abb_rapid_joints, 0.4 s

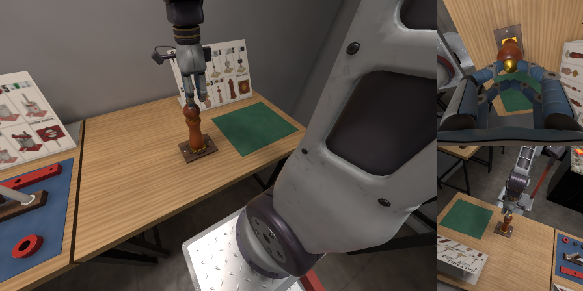R joints -3 0 117 0 63 13, 692 22 235, 0 0 -100, 98 -18 0, 19, tips 19 -17 147, 18 18 146, -18 6 142, -18 -6 142. Torso joints 355. Camera 299 153 483, 57 -31 -76, -48 -88 0
MoveAbsJ [-3.0,-0.2,116.9,0.3,63.5,13.2], vmax, fine, tool0;
g_MoveTo 18.6;
Set_thumb [18.6,-16.7,146.7];
Set_index [18.4,17.9,146.3];
Set_middle [-18.4,5.9,142.5];
Set_ring [-18.4,-5.8,142.5];
Set_torso [355.0];

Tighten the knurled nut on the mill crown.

MoveAbsJ [-3.4,-0.9,117.8,0.0,62.8,30.0], vmax, fine, tool0;
g_MoveTo 3.6;
Set_thumb [18.8,-2.4,140.7];
Set_index [16.4,-2.9,138.3];
Set_middle [-18.4,-2.0,138.5];
Set_ring [-18.4,2.0,138.7];
